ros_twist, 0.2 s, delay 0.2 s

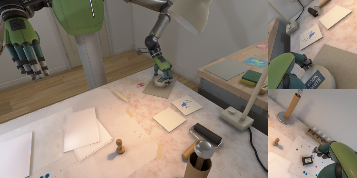R 593 -171 333, 0 0 -100, 99 17 0, 96, tips 15 -12 123, 21 106 124, 4 106 125, -13 107 122, -28 104 102. L 432 337 35, 3 -1 -100, -96 -28 -3, 73, tips 14 -2 124, 23 -91 125, 6 -90 125, -10 -43 56, -22 -42 51. Camera 1101 -39 539, -77 24 -59, 34 94 -7

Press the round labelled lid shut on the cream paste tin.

right_twist: {linear: {x: 0.000, y: 0.000, z: 0.000}, angular: {x: 0.00, y: 0.00, z: 0.00}}
right_gripper: {position: 0.096}
right_thumb: {thumb_x: 0.000, thumb_y: 0.000, thumb_z: 0.000}
right_index: {index_x: 0.000, index_y: 0.000, index_z: 0.000}
right_middle: {middle_x: 0.000, middle_y: 0.000, middle_z: 0.000}
right_ring: {ring_x: 0.000, ring_y: 0.000, ring_z: 0.000}
right_little: {little_x: 0.000, little_y: 0.000, little_z: 0.000}
left_twist: {linear: {x: -0.001, y: 0.001, z: 0.021}, angular: {x: 0.00, y: 0.00, z: 0.00}}
left_gripper: {position: 0.077}
left_thumb: {thumb_x: -0.002, thumb_y: 0.032, thumb_z: -0.001}
left_index: {index_x: 0.001, index_y: -0.013, index_z: 0.000}
left_middle: {middle_x: 0.000, middle_y: -0.016, middle_z: 0.000}
left_ring: {ring_x: 0.000, ring_y: 0.000, ring_z: 0.000}
left_little: {little_x: 0.000, little_y: 0.000, little_z: 0.000}
